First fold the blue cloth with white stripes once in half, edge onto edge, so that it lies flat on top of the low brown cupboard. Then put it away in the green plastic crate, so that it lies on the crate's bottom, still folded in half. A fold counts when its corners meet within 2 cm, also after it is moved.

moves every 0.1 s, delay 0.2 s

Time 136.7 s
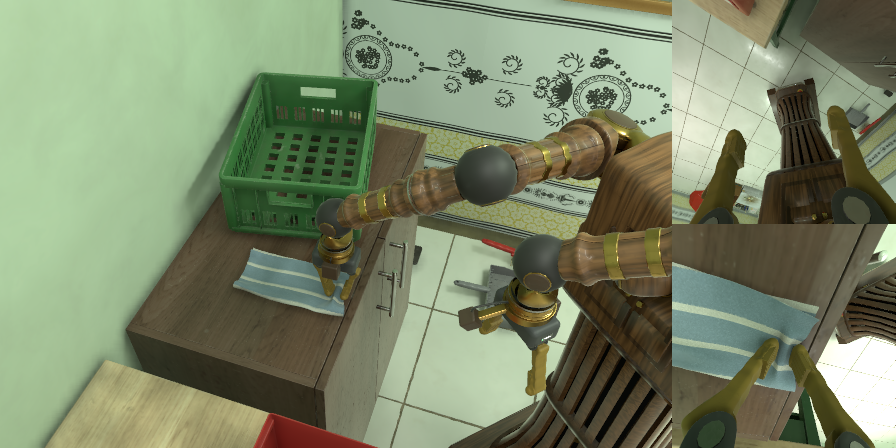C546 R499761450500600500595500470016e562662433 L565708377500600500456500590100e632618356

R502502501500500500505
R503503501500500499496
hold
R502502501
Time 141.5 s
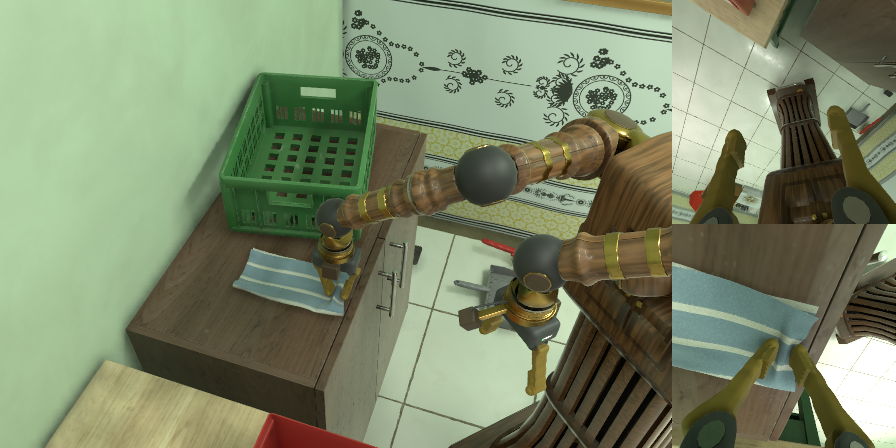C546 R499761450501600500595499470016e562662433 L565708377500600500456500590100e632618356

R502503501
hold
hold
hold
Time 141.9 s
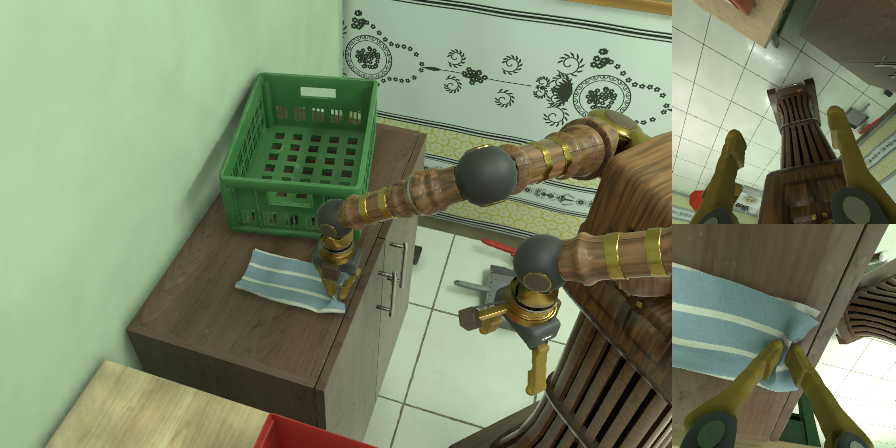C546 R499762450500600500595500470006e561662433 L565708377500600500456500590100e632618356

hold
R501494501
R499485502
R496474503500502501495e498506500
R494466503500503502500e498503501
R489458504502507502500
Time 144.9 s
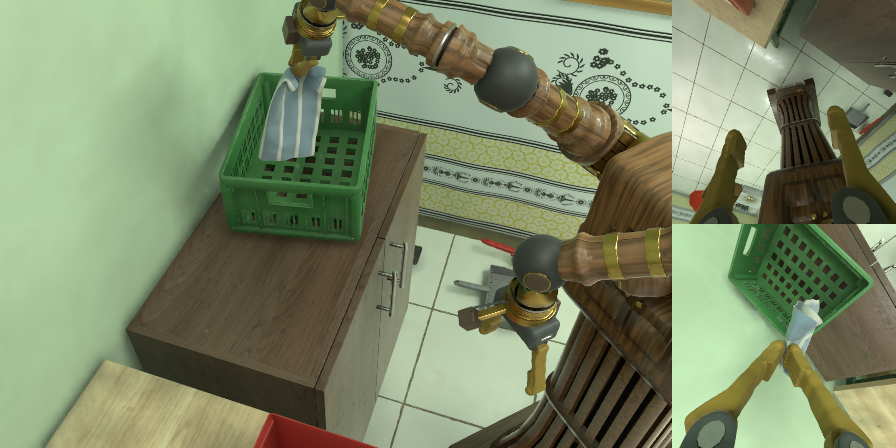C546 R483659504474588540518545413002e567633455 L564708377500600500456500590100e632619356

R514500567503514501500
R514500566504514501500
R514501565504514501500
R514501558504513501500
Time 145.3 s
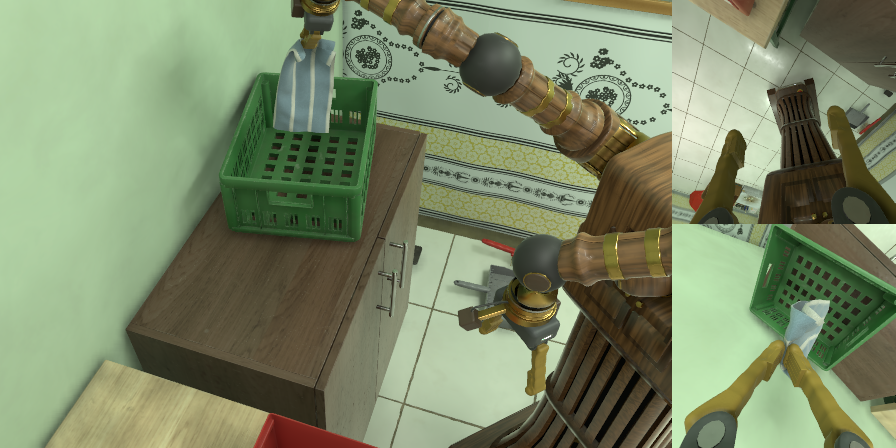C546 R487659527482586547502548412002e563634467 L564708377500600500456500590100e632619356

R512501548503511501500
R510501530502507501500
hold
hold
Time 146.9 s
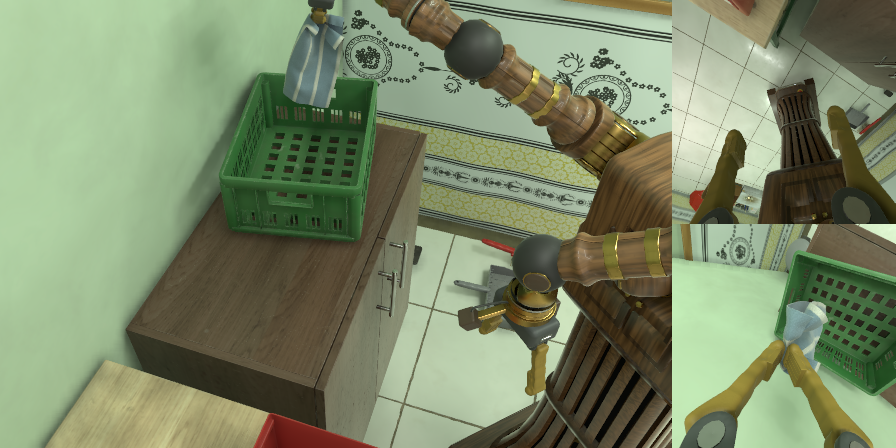C546 R491659546488584553489551415002e561636480 L564708377500600500456501590100e632619356

hold
hold
hold
hold
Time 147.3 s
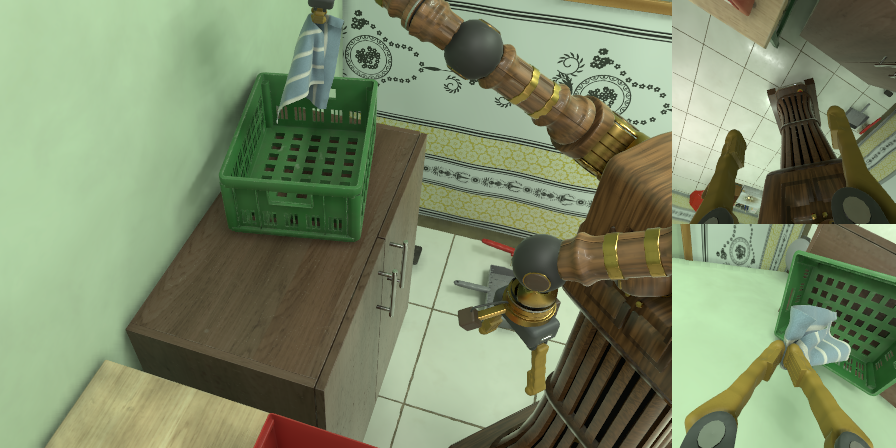C546 R491659546488584553489551415002e561636480 L564708377500600500456501590100e632619356

hold
hold
hold
hold
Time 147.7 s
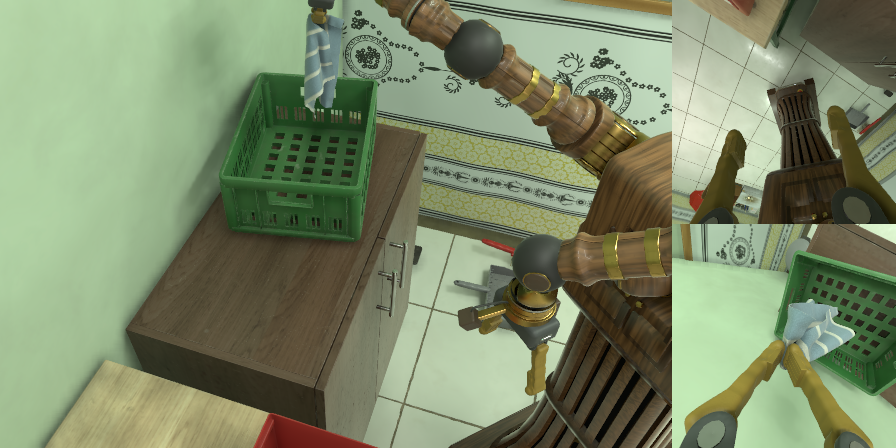C546 R491659546488584553489551415002e561636480 L564708377500600500456500590100e632619356

hold
hold
hold
hold
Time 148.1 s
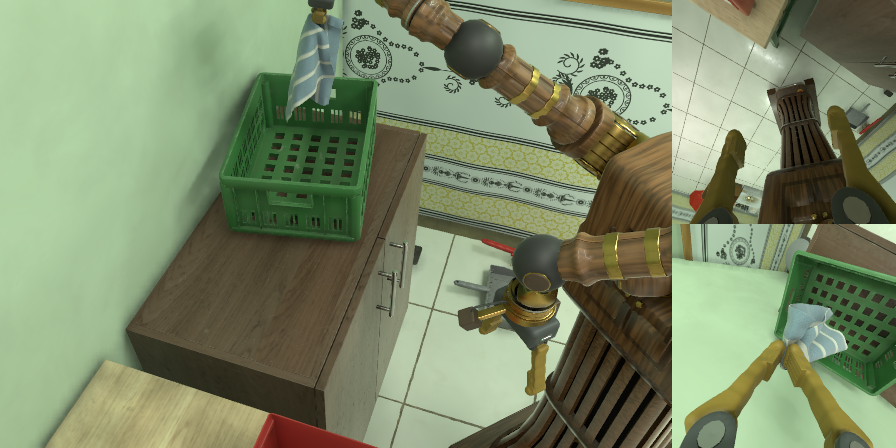C546 R491659546488584553489551415002e561636480 L564708377500600500456500590100e632619356

hold
hold
hold
hold
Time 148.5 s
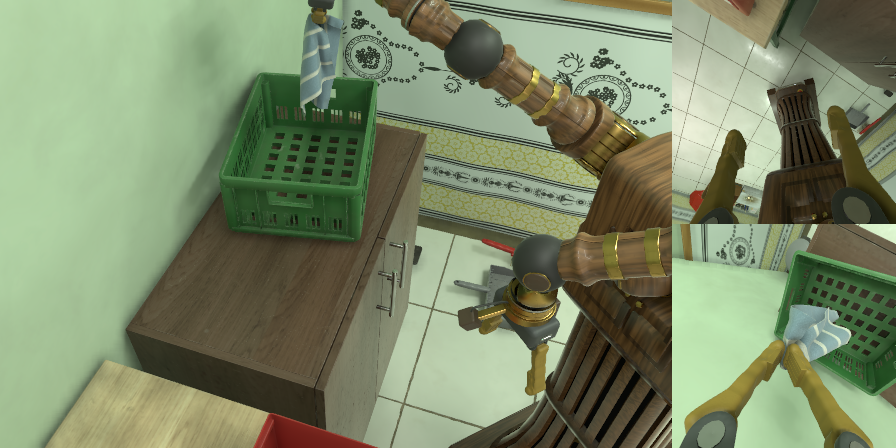C546 R491659546488584553489551415002e561636480 L564708377500600500456500590100e632619356

hold
hold
hold
hold
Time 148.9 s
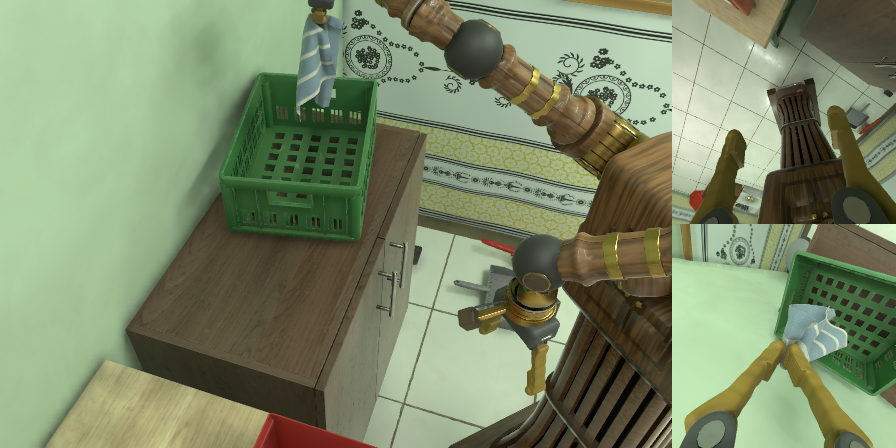C546 R491659546488584553489551415002e561636480 L564708377500600500456501590100e632619356

hold
hold
hold
hold
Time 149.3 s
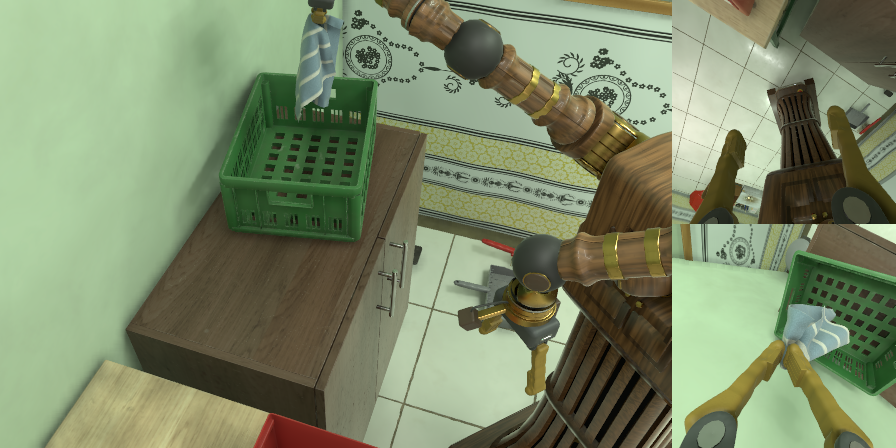C546 R491659546488584553489551415002e561636480 L564708377500600500456501590100e632619356

hold
hold
hold
hold
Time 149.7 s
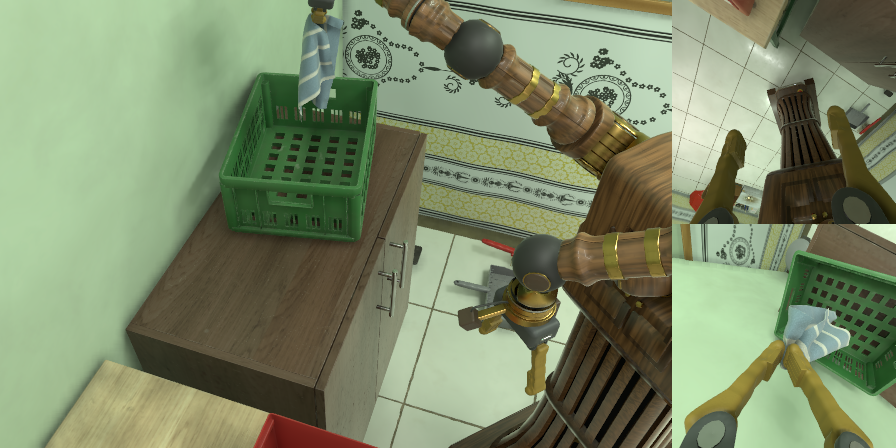C546 R491659546488584553489551415002e561636480 L564708377500600500456501590100e632619356

hold
hold
hold
hold
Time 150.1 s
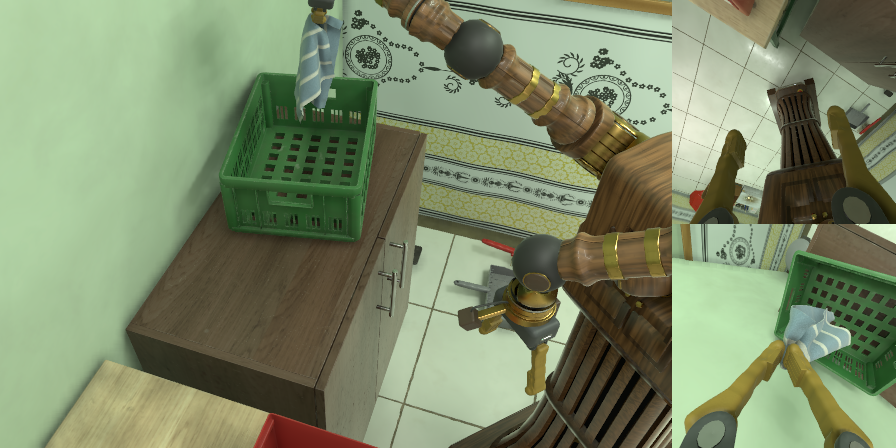C546 R491659546488584553489551415002e561636480 L564708377500600500456501590100e632619356

hold
hold
hold
hold
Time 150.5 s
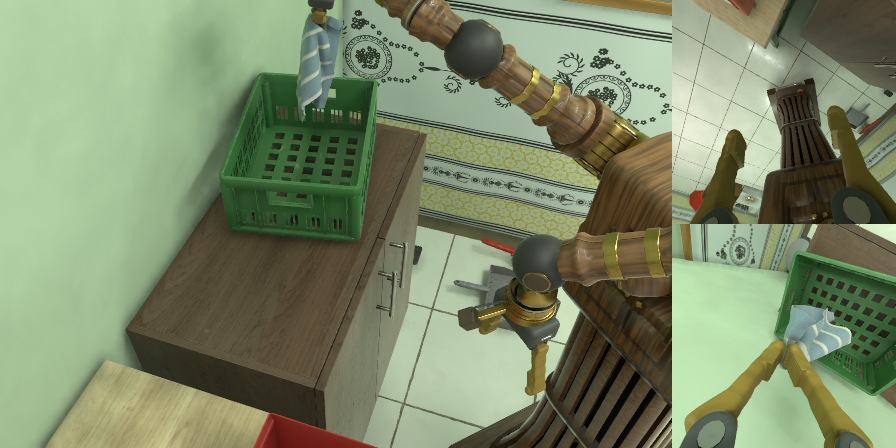C546 R491659546488584553489551415002e561636480 L564708377500600500456501590100e632619356

hold
hold
hold
hold
hold
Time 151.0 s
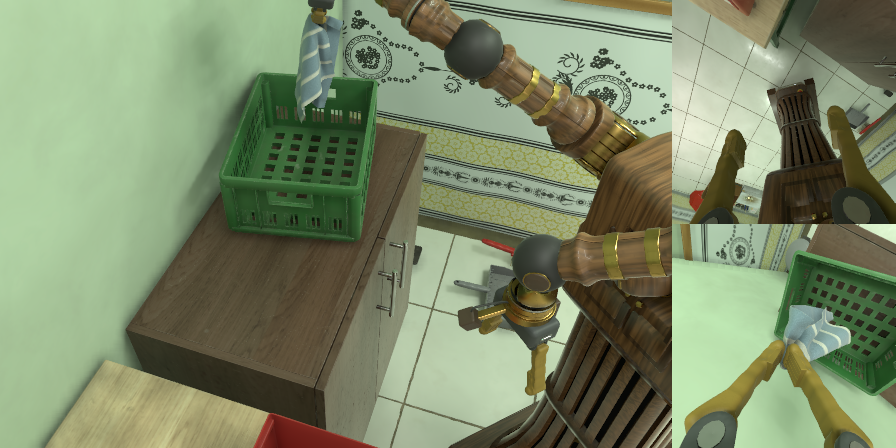C546 R491659546488584553489551415002e561636480 L564708377500600500456501590100e632619356

hold
hold
hold
hold
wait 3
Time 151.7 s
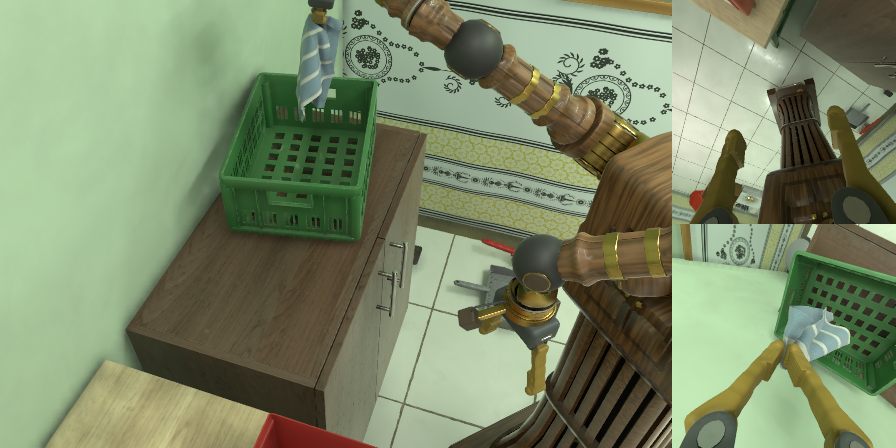C546 R491659546488584553489551415002e561636480 L564708377500600500456501590100e632619356

hold
hold
hold
hold
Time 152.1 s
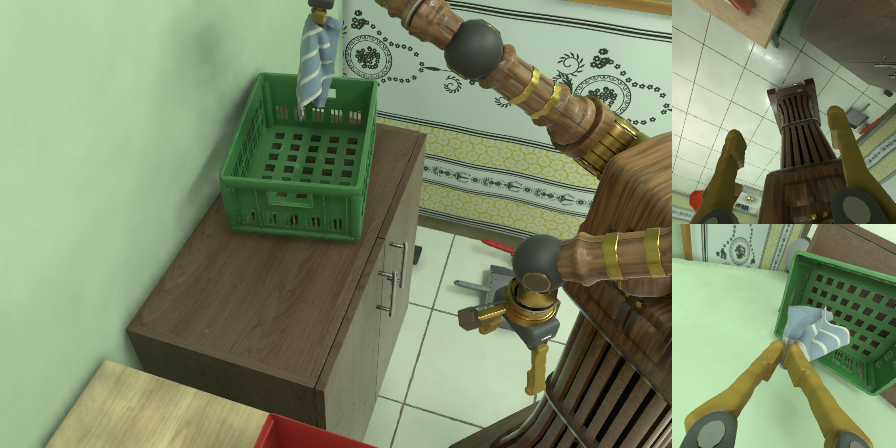C546 R491659546488584553489551415002e561636480 L564708377500600500456501590100e632619356

hold
hold
hold
hold
hold
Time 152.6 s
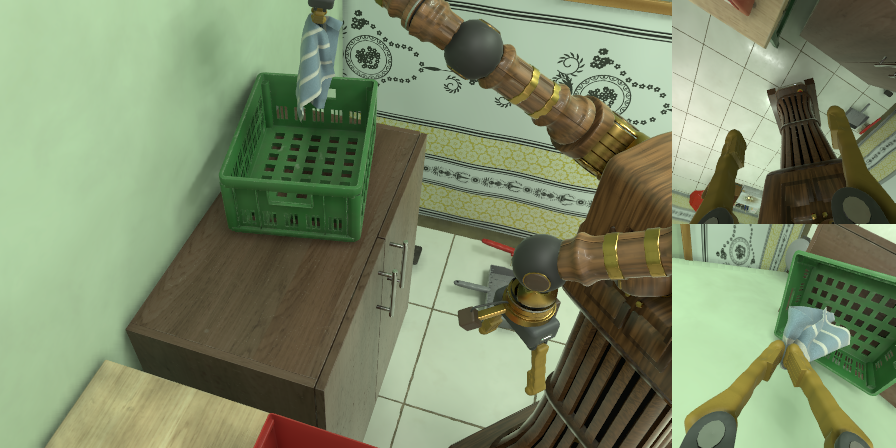C546 R491659546488584553489551415002e561636480 L564708377500600500456501590100e632619356

hold
hold
hold
hold
hold
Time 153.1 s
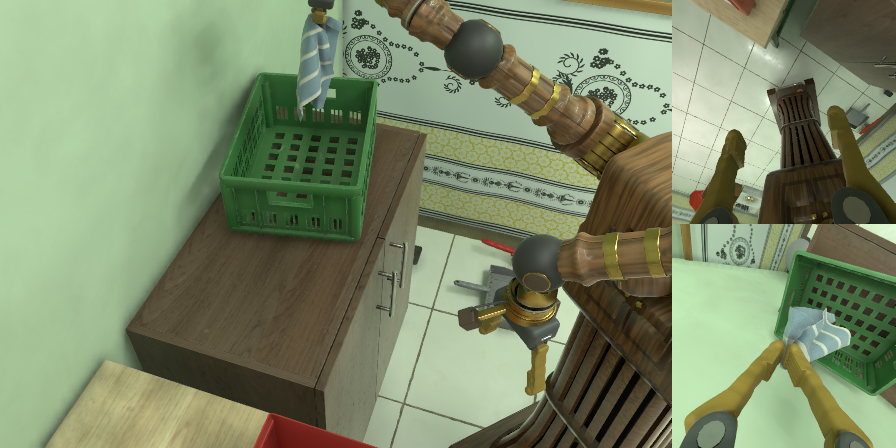C546 R491659546488584553489551415002e561636480 L564708377500600500456501590100e632619356

hold
hold
hold
hold
hold
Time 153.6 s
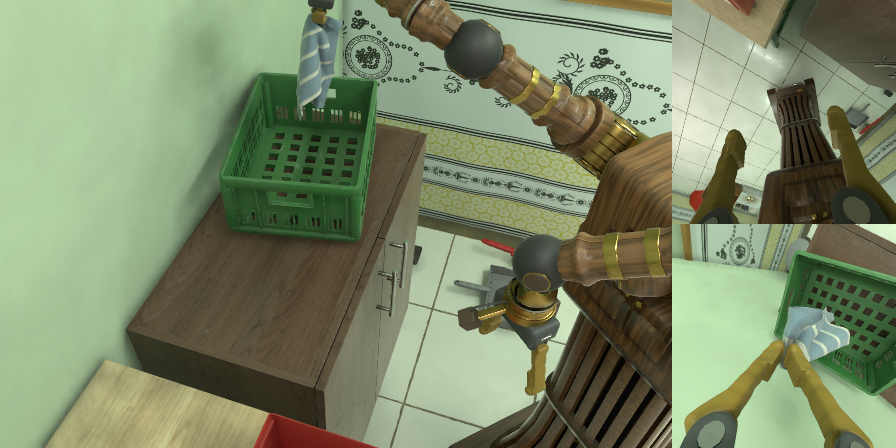C546 R491659546488584553489551415002e561636480 L564708377500600500456501590100e632619356

hold
hold
hold
hold
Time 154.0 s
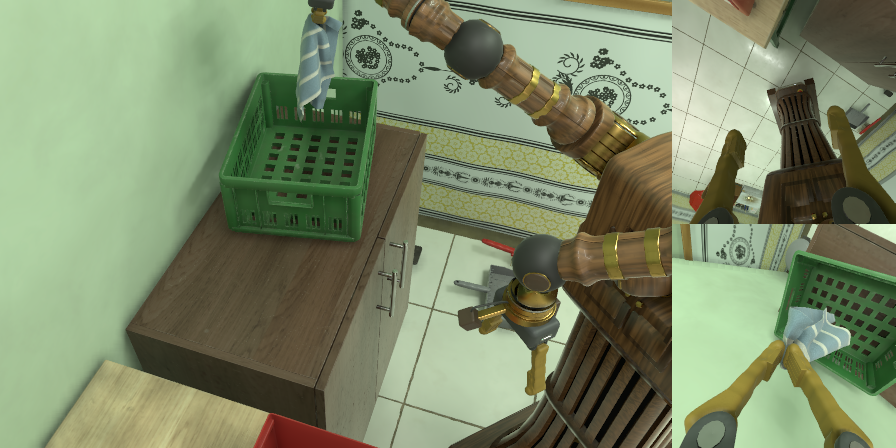C546 R491659546488584553489551415002e561636480 L564708377500600500456501590100e632619356

hold
hold
hold
hold
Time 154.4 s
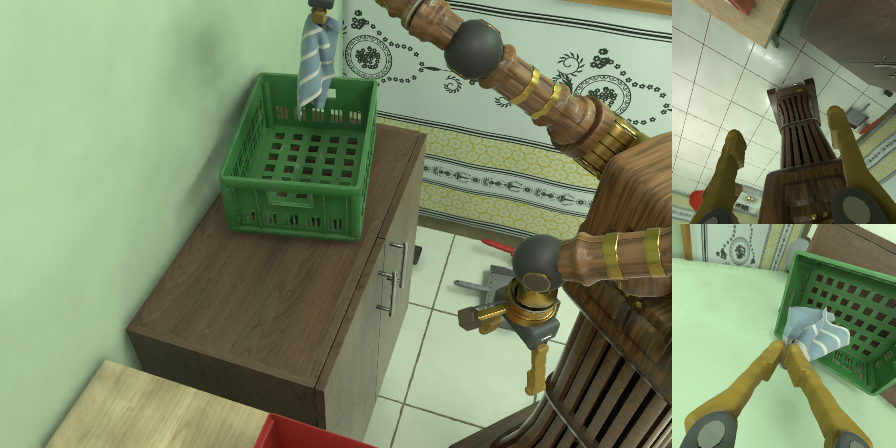C546 R491659546488584553489551415002e561636480 L564708377500600500456501590100e632619356

hold
hold
hold
hold
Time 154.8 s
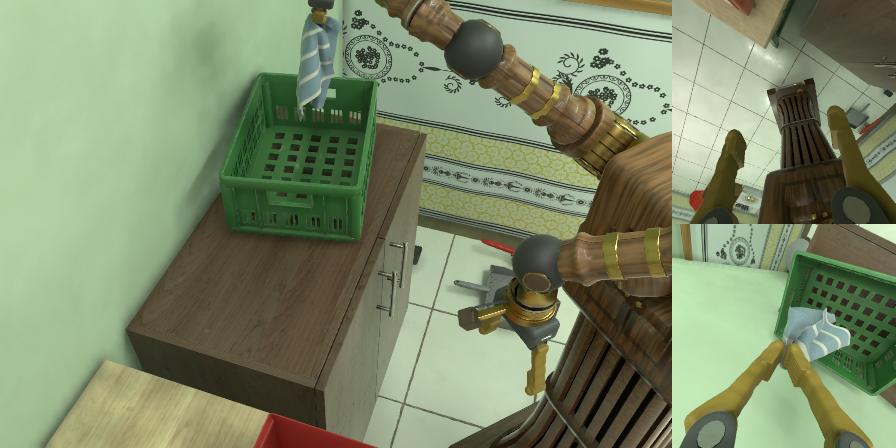C546 R491659546488584553489551415002e561636480 L564708377500600500456501590100e632619356

hold
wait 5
R504497499500497500500 L501498502500500502500
R505494497501494500500 L500498503499499504500
R506489495501490500500 L498497504498499506500
